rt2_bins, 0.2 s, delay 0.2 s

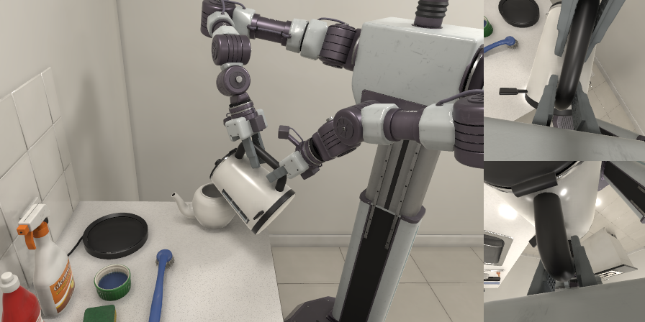R 387 -216 264, -3 45 -89, -100 -9 -1, 24. L 382 -180 247, 5 -68 -73, -100 -8 1, 23. Camera 1037 280 740, -66 -57 -49, -67 74 5

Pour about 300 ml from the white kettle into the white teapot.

0 128 133 124 117 128 128 255 128 132 123 117 127 128 255
